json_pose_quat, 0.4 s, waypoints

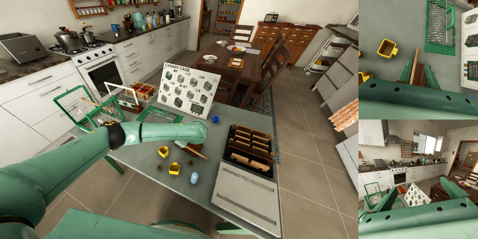R 467 -189 680, 81 59 -7, 58 -75 32, 110. L 497 82 92, 39 41 -82, 89 -39 23, 32. Base. Head 10 47. Camera 138 14 615, 68 12 -73, 17 -98 0
{"right": {"position": [0.467, -0.189, 0.680], "rotation": [0.104, -0.650, -0.336, -0.674], "gripper": 0.110}, "left": {"position": [0.497, 0.082, 0.092], "rotation": [0.057, -0.782, -0.547, -0.292], "gripper": 0.032}, "base": [0.000, 0.000, 0.000], "head": [0.176, 0.815]}

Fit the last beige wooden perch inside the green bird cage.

{"right": {"rotation": [0.105, -0.650, -0.336, -0.673]}, "left": {"position": [0.500, 0.088, 0.077], "rotation": [0.056, -0.783, -0.546, -0.292], "gripper": 0.035}}
